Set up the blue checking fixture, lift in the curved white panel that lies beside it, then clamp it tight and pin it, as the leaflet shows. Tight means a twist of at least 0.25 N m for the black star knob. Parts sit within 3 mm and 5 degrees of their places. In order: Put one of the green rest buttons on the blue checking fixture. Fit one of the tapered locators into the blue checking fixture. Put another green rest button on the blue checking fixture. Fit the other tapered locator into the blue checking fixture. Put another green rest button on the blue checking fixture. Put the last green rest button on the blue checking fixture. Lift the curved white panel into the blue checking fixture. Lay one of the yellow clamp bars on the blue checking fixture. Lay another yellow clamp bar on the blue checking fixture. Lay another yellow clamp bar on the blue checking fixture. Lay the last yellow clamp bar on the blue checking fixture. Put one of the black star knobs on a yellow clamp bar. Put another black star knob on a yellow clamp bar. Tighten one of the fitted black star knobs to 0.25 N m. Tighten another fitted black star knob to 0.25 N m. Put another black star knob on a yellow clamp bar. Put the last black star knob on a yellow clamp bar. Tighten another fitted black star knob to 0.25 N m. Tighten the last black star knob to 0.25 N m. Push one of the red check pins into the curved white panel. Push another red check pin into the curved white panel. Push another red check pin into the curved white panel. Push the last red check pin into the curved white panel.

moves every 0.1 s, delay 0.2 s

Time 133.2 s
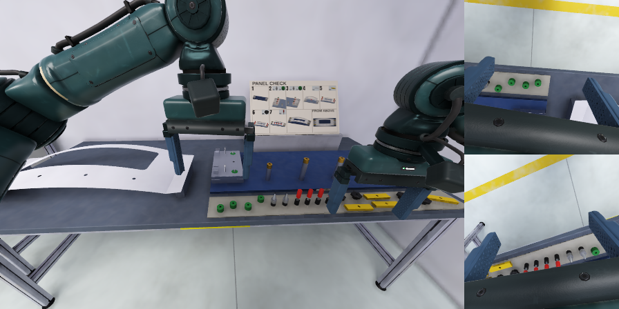C529 R562559301500600500400500510110e622537269 L490540307500600500400500509110e421513305 E506529

hold
B502499501
B507495502
B515489504
B523483506
B530479509
B536475511
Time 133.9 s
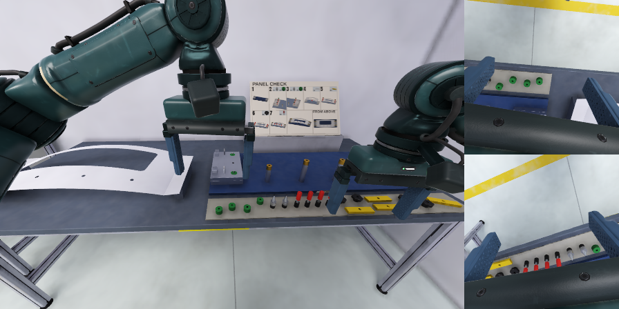C529 R562559301500600500400500510110e621537268 L490540307500600500400500509110e420513305 E506529

B542471512
B546467513
B549465514
B551464514
B553464515
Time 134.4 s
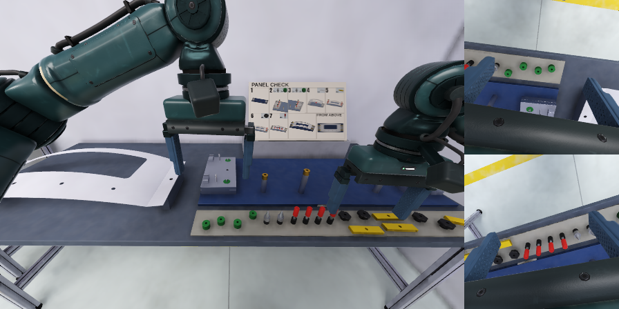C529 R562559301500600500400500510110e622537269 L490540307500600500400500509110e421513305 E506529

B553463515
B551464515
B548466514
B544469513
B540472511
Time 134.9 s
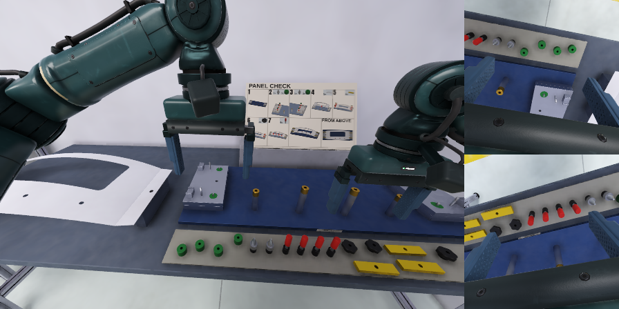C529 R562559301500600500400500510110e621537269 L490540307500600500400500509110e421513305 E506529

B535476510
B529480508
B521485506
B514490504
B506495502
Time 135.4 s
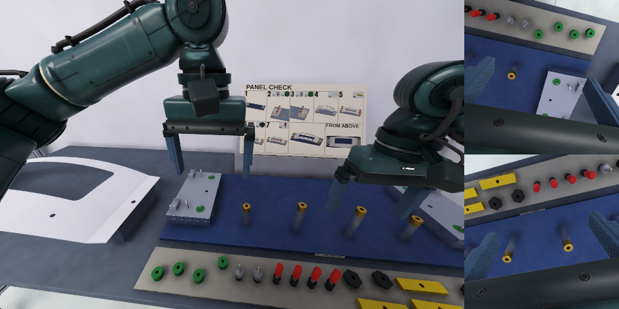C529 R562559301500600500400500510110e621537267 L490540307500600500400500509110e420513304 E506529

hold
hold
hold
hold
E500501
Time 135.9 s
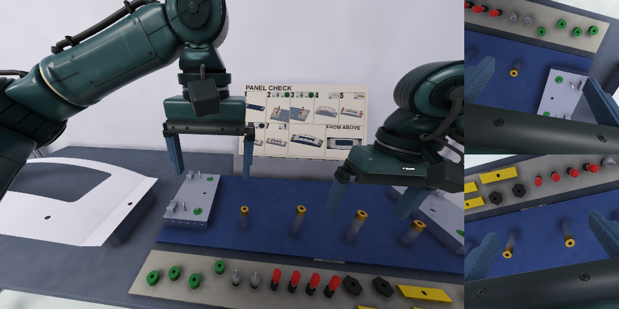C529 R562559301500600500400500510110e622537269 L490540307500600500400500509110e421513305 E506529

E495514
E487537
E479561
E477568
E482552
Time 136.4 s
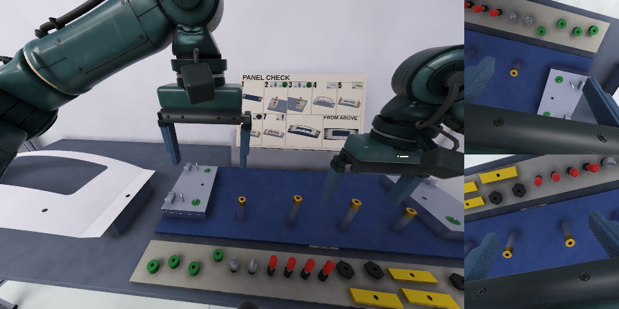C535 R559556304500600500400500506110e620535274 L487538308500600500400500505110e418511303 E504535

hold
hold
hold
hold
hold
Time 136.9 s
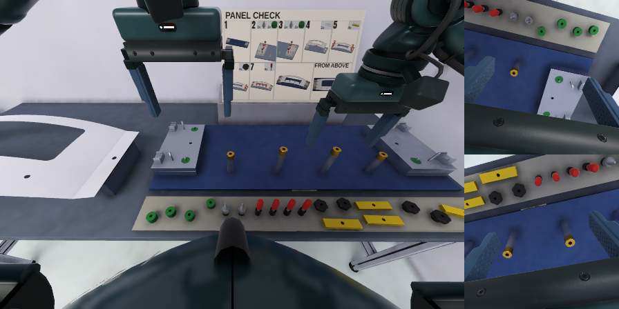C546 R554552310500600500400500500110e617531284 L482534309500600500400500499110e413507300 E500546

hold
R494506500500498500460e499497501 L497508500500500500460e492499496
R486514499500495500460e497495503 L492519499500500500460e486498492
R474525499500490500460e493492507 L485534499500500500460e476501488
R466534498500487500460e487491513 L479546499500500500460e472512490
R461540498500485500460e480499520 L476553499500500500460e471524493
R459542498500485500460e475509526 L476555498500500500463e472530493
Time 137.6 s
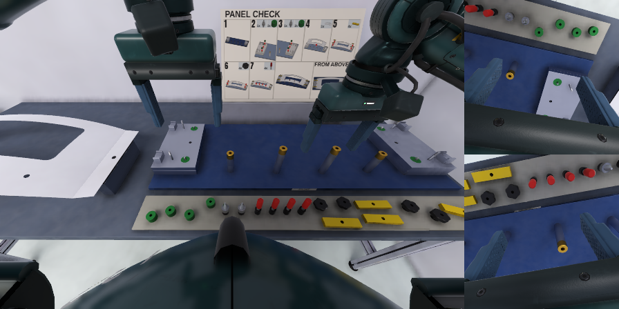C546 R548558309500600500400500492087e615528286 L479541309500600500400500499088e408506297 E500546

R458543498500484500500 L476556498e473531491
R458542497501484500500 L476555498e474530489
R458542497501484500500 L476556498
R459542497500484500500 L476556498
R460542498500485501500 L476556499
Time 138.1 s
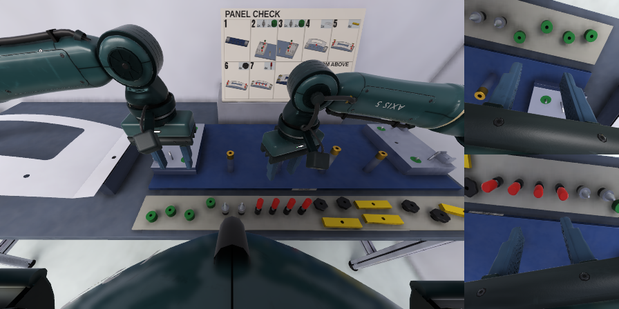C546 R525582308501600500408501462038e597535301 L465574307500600500400500499042e391524291 E500546

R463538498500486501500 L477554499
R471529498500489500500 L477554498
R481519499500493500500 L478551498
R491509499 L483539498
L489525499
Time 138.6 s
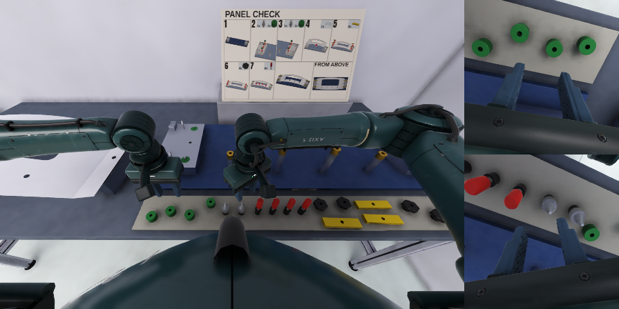C546 R507601306501600500419500441038e581544308 L452603306500600500400500499042e382539282 E500546

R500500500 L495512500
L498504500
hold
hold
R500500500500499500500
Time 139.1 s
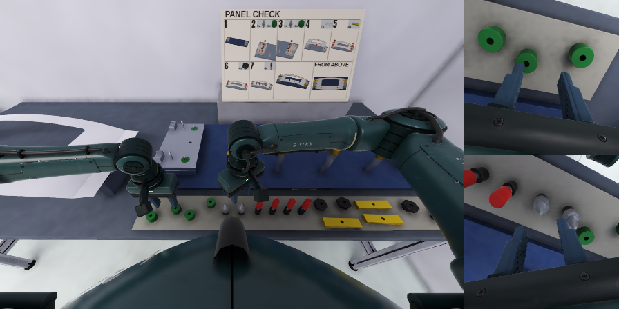C546 R505602306500600500420500440038e580545308 L448613306500600500400500500042e380542280 E500546

L501499501
L506497503
L513496505
L520497506
L524500508
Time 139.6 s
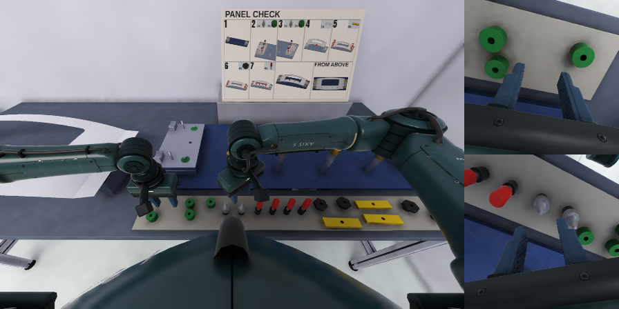C546 R505602306500600500421500439038e580545308 L449612306500600500400500499042e381542281 E500546

L526504509
L526508509500500499500
L519516506
L509523503
L503523501e505508503
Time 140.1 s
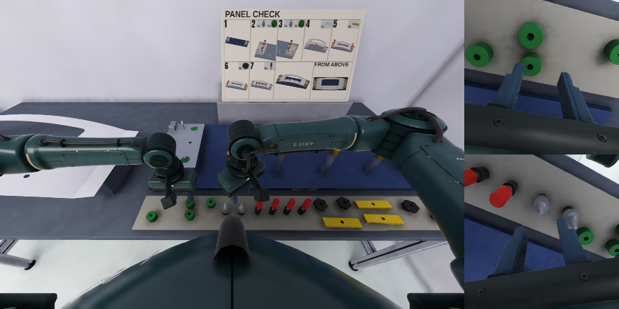C546 R505602306500600500421500439038e580545308 L461613310500600500400500500042e390544292 E500546

L501517500
L500508500
hold
L500500500
L500500500500500500460
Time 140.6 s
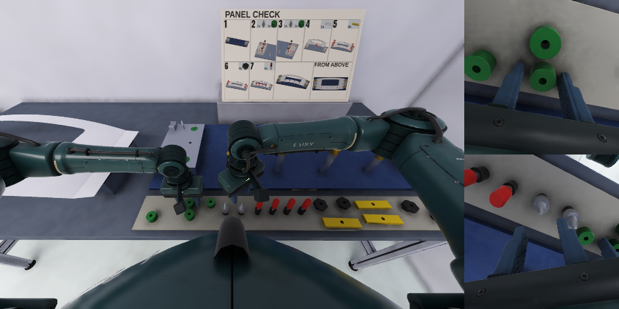C546 R505602306500600500421500439038e580545308 L464623311500600500400500499042e393549294 E500546

L500500500500500500460
L500500500500500500460
L500500500500500500467
hold
hold
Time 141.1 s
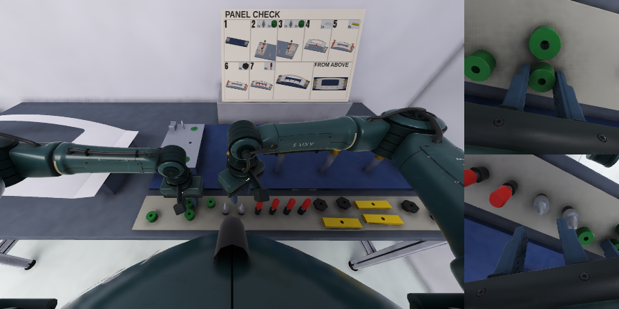C546 R505602306500600500421500439038e580545308 L464623311500600500400500499029e394549294 E500546

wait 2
L499491503
L498482507
L495477518
L492477531
L489477543
L487478550
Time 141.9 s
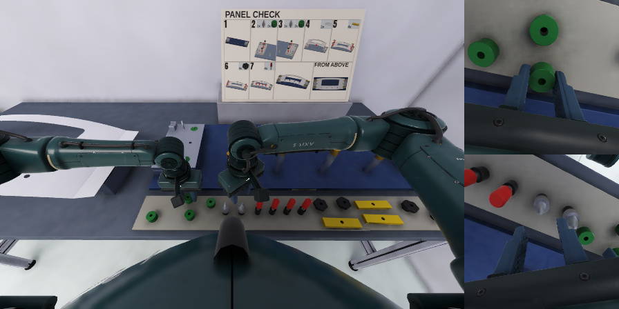C546 R505602306500600500421500439038e580545308 L462615317500600500400500499029e393544294 E500546

L486479554e510487509
L486480552
L488483544
L491489533
L494496525
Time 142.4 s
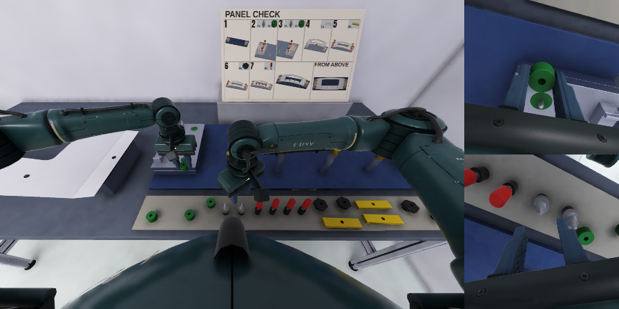C546 R505602306500600500421500439038e580545308 L456605340500600499400500499029e396539297 E500546

L495501518
L497503510
hold
hold
hold
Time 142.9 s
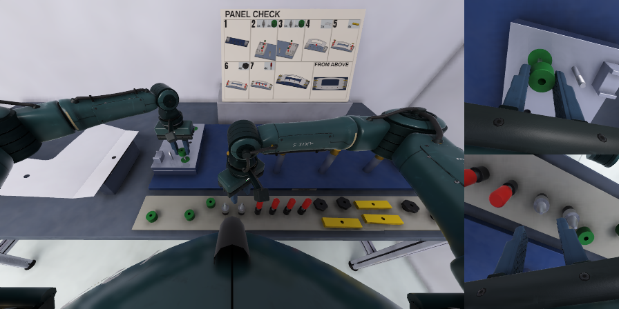C546 R505602306500600500421500439038e580545308 L452603353500600500400500499029e400539300 E500546

L501501499
L502503498
L502505497
L502505497
L502505498
L501505498
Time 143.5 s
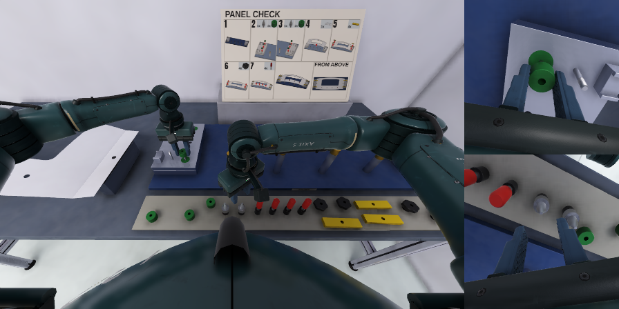C546 R505602306500600500421500439038e580545308 L453604352500600500400500499029e400540300 E500546

L501505498
L500505499
L500506500
L500506500
L500506500
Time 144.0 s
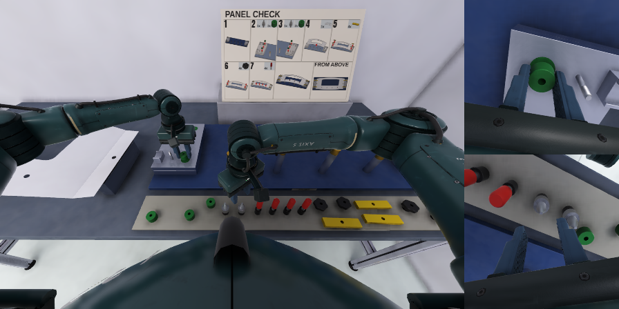C546 R505602306500600500421500439038e580545308 L453607351500600500400500499029e400541300 E500546

L500506500
L500504500
L500502500
hold
hold
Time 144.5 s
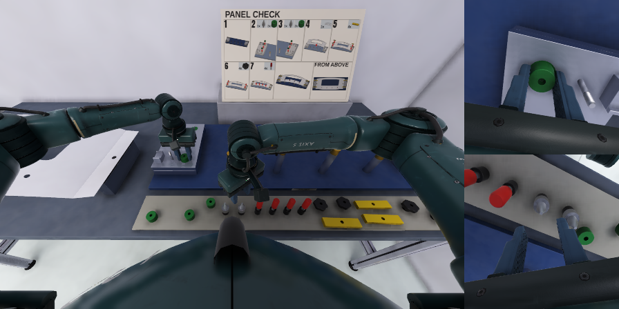C546 R505602306500600500421500439038e580545308 L453609351500600500400500499029e401542300 E500546

L500500500
hold
hold
hold
L500500500500500500514
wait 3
R502497500 L500497500
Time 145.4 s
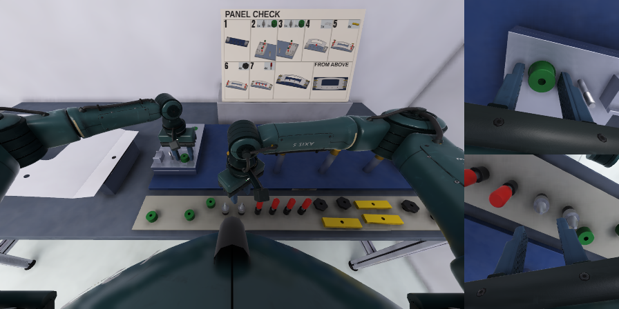C546 R505602306500600500421500439038e580545308 L453609351500600500400500499043e401542300 E500546

R506491501 L500488500
R513487502500501500500 L503480496500500500495
R523490504500503500500 L510476488
R535494506500505500500 L519480478
R547497508500507500500 L527491468
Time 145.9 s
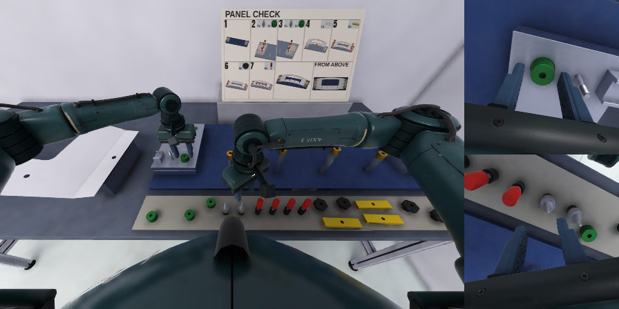C546 R509599307500600500420500440038e583543308 L454603350500600500400500499038e400540299 E500546

R555499509500507500500 L534502460
R558499510500507500500 L540507454e511500507
R555499510500506500500 L543507451
R545499508500506500500 L543507450
R535500506500505499500 L540508452499500500500
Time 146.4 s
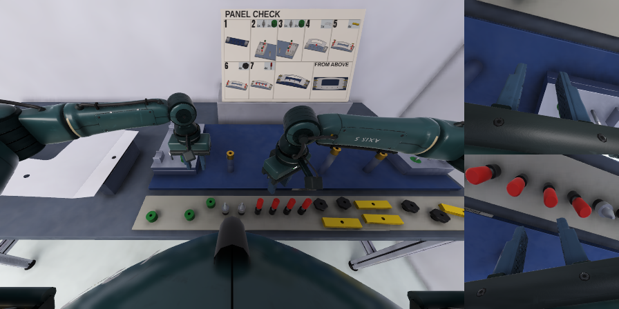C546 R535597312499600500413499450038e606541295 L471601331500600500400500499038e402539301 E500546

R526501504500503499500 L534507459
R518502503 L527505468
R509501502500501500500 L521504476
L514503484
L507502492
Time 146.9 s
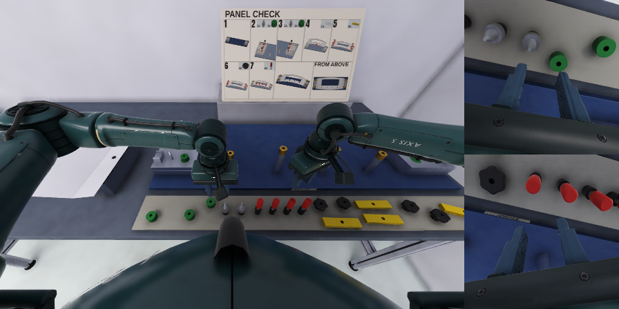C546 R550597314499600500410500455038e618541282 L490605308500600500400500499038e416542307 E500546

hold
hold
L500495500
L501493499
L502504498
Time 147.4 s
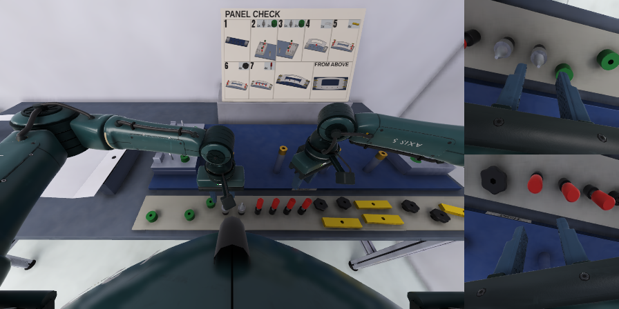C546 R550597314500600500410500456038e618541282 L492604306500600500400500499038e418542308 E500546

L503519498
L503530498e505514500
L502532499e503515499
L500526500e502512499
L500518500e500509499
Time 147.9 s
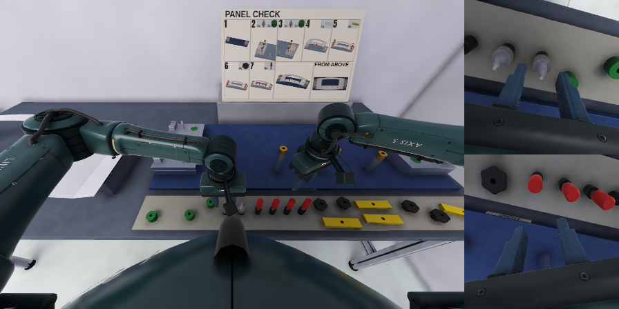C546 R550598314500600500410500456038e618541282 L493612305500600500400500499038e420546308 E500546

L500509500e499505499
Le500500500
hold
L500499500500500500462
hold
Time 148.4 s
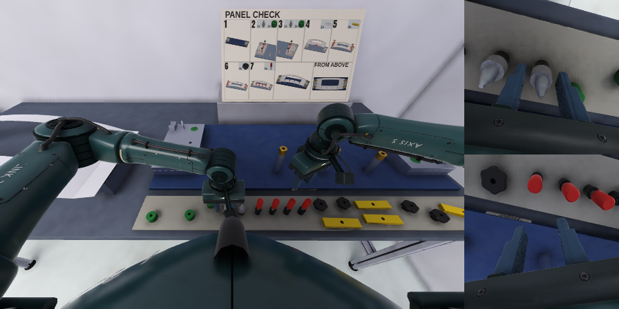C546 R550598314500600500410500456038e618541282 L493619305500600500400500499038e420550308 E500546

L500500500
hold
hold
hold
L500490500
R498500500 L500479501
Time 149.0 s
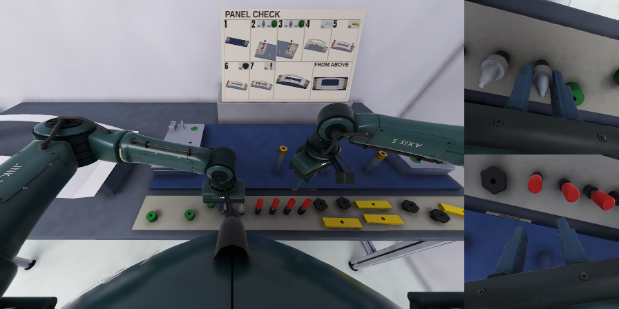C546 R550598314500600500410500456038e618541282 L493619305500600500400500499023e420549308 E500546

R492499498500499500500 L496470507
R484499497500498500500 L491469515
R475499496500497500500 L484477527
R468500495500496500500 L479487538
R457501493500495500500e469499530 L473493548
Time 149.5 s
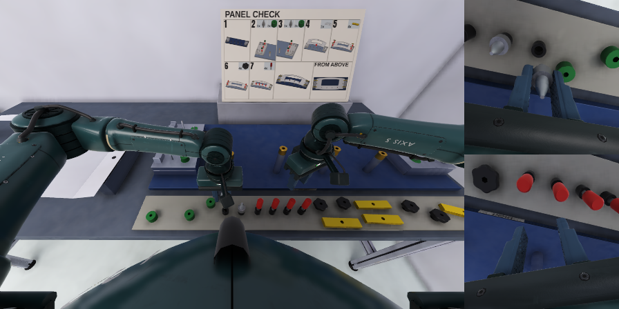C546 R544597313500600500412500453038e615541287 L490606312500600500400500499023e416543307 E500546

R447501491500494500500 L470496554
R442501490500493500500 L468497557e488494495
R444502490500493500500 L468496557
R452503491500493500500 L469495557
R462505493500494500500 L469496556501500500500
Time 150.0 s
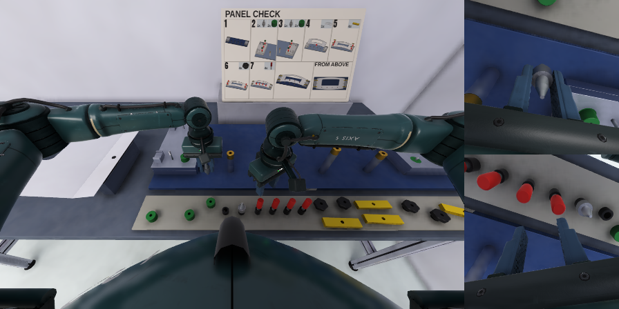C546 R518597308500600500417500444038e593542304 L474603339500600499400500499023e409540304 E500546

R475510496 L469497556
R485513497 L470497555e516498507
R494509499 L475497547e519498507
R498503500 L481498537e519499506
L486504527
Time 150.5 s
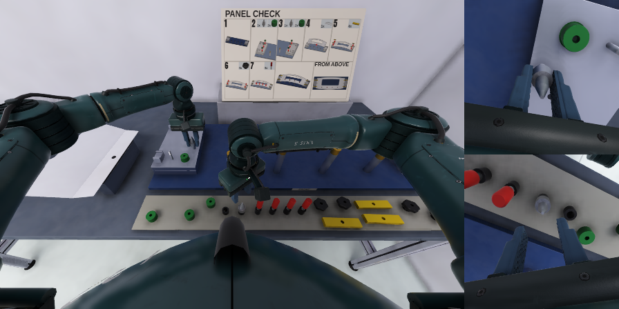C546 R505603306501600500420500440038e580545308 L458602367501600499400501499023e415540307 E500546

L490508519
R500500500 L495506510
L499501503
hold
hold
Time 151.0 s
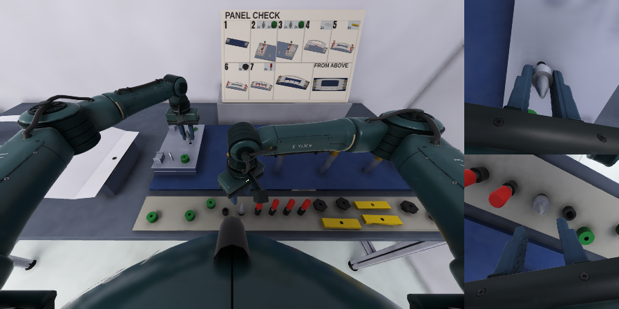C546 R505603306500600500420500440038e580546308 L453604376500600500400500499023e421542309 E500546

hold
L500502500
L501504501
L501506501
L500505501
L499505500
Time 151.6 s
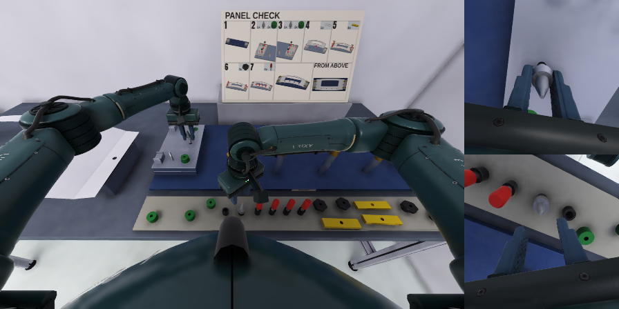C546 R505603306500600500420500440038e580546308 L453605376500600500400500499023e422543309 E500546

L500505500
L500505500
L500505500
L500505500
L500505500
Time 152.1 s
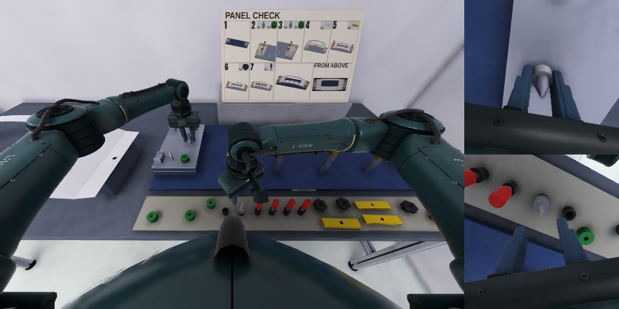C546 R505603306500600500420500440038e580546308 L453608377500600500400500499023e422544309 E500546

L501505500
L501505500
hold
hold
L500502500500500499515
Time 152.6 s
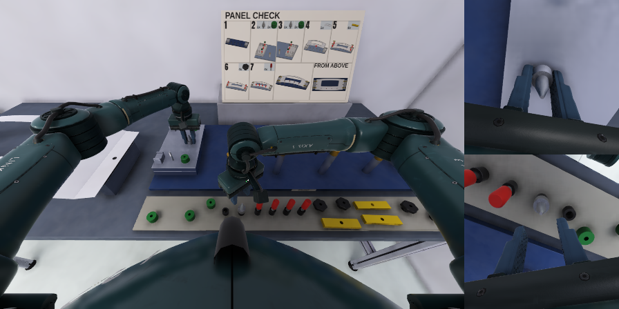C546 R505603306500600500420500440038e580546308 L453611377500600500400500499023e423546309 E500546

hold
hold
hold
L498497499
R500500500 L498487499
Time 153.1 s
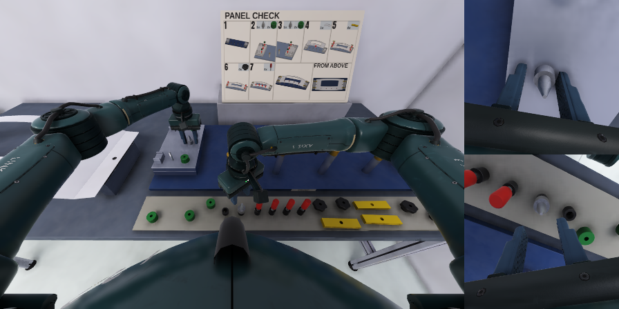C546 R505603306500600500420500440038e580546308 L454611377501600500400501500037e423546309 E500546

L499473500
L499461500
L498460494500500500504
L496468485e479482494
L493483473e467489488
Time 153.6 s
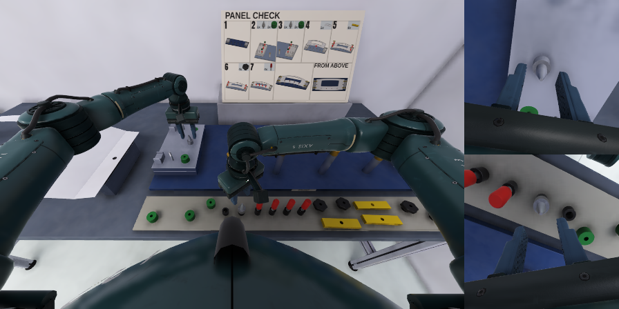C546 R505603306500600500420500440038e580546308 L453601376500600500400500499038e421541309 E500546

L491499462e461498484
L488510453e456503478
L486516445e455505473
L486517441
L485518439
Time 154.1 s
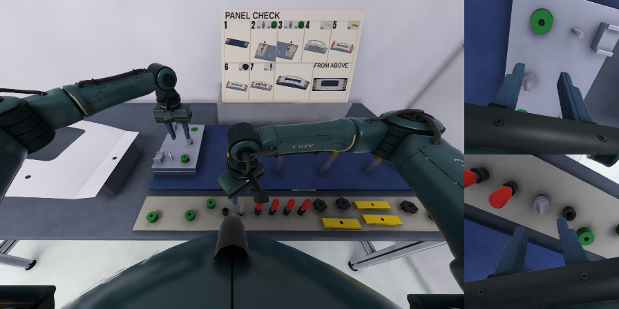C546 R505603306500600500420500440038e580546308 L449594358500600501400500499042e398537298 E500546

L485518439
L485518439
L486518440e471503464
L486518441
L487518445
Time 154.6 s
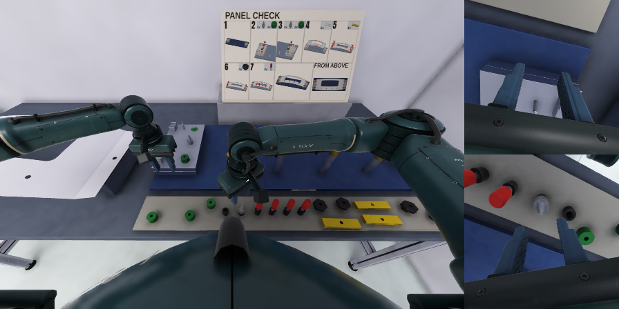C546 R505603306500600500420500440038e580546308 L441604326501600501400501499042e380541280 E500546

L489519454
L492521467
L495522481
L498517491
L499508497
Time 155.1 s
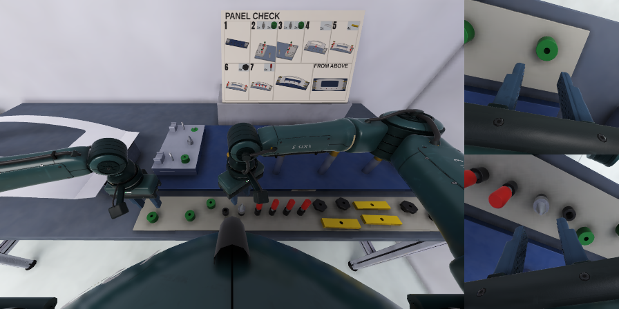C546 R505604306500600500420500440038e580546308 L436613303501600501400501499042e372543267 E500546

hold
hold
hold
R500507499 L501507500
R501515497 L501514499
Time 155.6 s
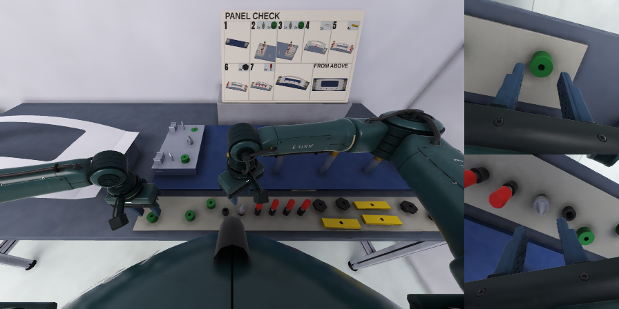C546 R505604306500600500420500440038e580546308 L435617301501600500400501499042e372545265 E500546

R502527495 L501517497500500501500
R503533494 L501515497
R503530495 L501509499
R502520497
R501510499
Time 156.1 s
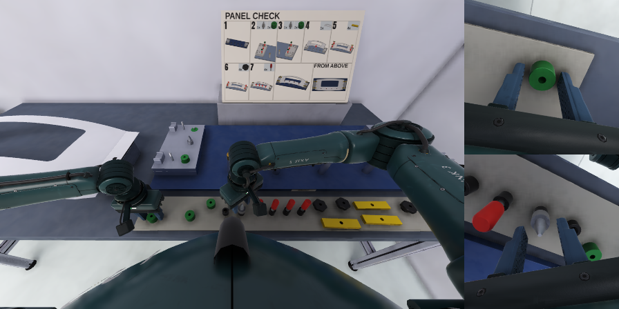C546 R506615304500600500420500440038e581551307 L436624300500600500400500499042e373547267 E500546

hold
R500500500
R500499500501499500462 L500500500500500500460
L500500500500500500460
R500500500500500500500 L500500500500500500463
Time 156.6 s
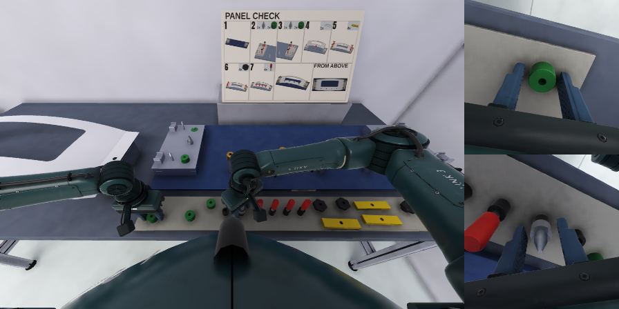C546 R506619303500600500420500440038e581554307 L436624300500600500400500499041e373547267 E500546

hold
hold
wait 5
R500490500 L499490502
R500478500 L498480506
R500462500 L495474517
